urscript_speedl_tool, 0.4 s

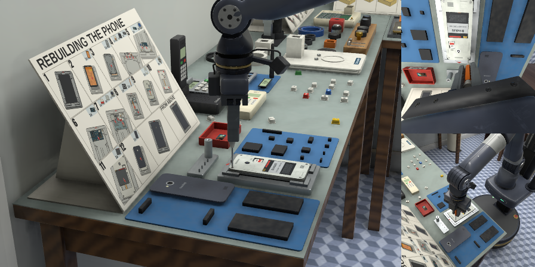R 53 444 1040, 0 100 0, -2 0 -100, 14. Base. Camera 537, -1 39 92, 100 2 0

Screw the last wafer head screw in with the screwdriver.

speedl(in_tool([0.000, 0.001, -0.016, 0.00, 0.00, -1.01]), a=5)
rq_move(254)
set_base([0.000, 0.000, 0.000])
